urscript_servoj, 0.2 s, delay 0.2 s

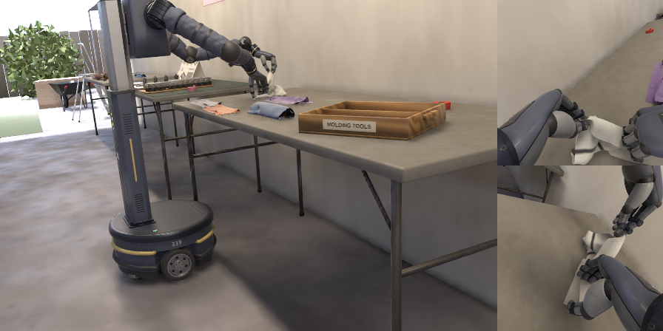R joints 51 31 -74 91 38 -51 32, 565 -59 821, 1 1 -100, 85 53 1, 50, tips 15 14 124, 21 79 125, 4 80 125, -12 80 122, -27 82 110. L joints 52 12 -43 64 56 -52 2, 686 0 924, 0 -35 -94, -86 49 -18, 0, tips 15 -40 126, 21 -54 126, 3 -50 127, -13 -47 122, -27 -49 109. Torso joints 736. Base. Camera -506 -2321 1086, 39 89 -25, 90 -42 -8
servoj([0.8857, 0.5382, -1.2923, 1.5847, 0.6651, -0.8923, 0.5570]) # right
rq_move(121) # right
set_thumb([0.015, 0.014, 0.124]) # right
set_index([0.021, 0.079, 0.125]) # right
set_middle([0.004, 0.080, 0.125]) # right
set_ring([-0.012, 0.080, 0.122]) # right
set_little([-0.027, 0.082, 0.110]) # right
servoj([0.9081, 0.2070, -0.7576, 1.1138, 0.9811, -0.9111, 0.0340]) # left
rq_move(255) # left
set_thumb([0.015, -0.040, 0.126]) # left
set_index([0.021, -0.054, 0.126]) # left
set_middle([0.003, -0.050, 0.127]) # left
set_ring([-0.013, -0.047, 0.122]) # left
set_little([-0.027, -0.049, 0.109]) # left
set_torso([0.736])
set_base([0.000, 0.000, 0.0000])

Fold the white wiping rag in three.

servoj([0.8824, 0.5294, -1.2940, 1.5891, 0.6286, -0.9103, 0.5796]) # right
set_index([0.021, 0.080, 0.125]) # right
set_middle([0.004, 0.079, 0.125]) # right
set_ring([-0.013, 0.081, 0.122]) # right
set_thumb([0.017, -0.062, 0.117]) # left
set_index([0.020, -0.040, 0.121]) # left
set_middle([0.004, -0.042, 0.123]) # left
set_ring([-0.013, -0.048, 0.122]) # left
set_little([-0.028, -0.049, 0.109]) # left
set_base([0.000, 0.000, 0.0003])
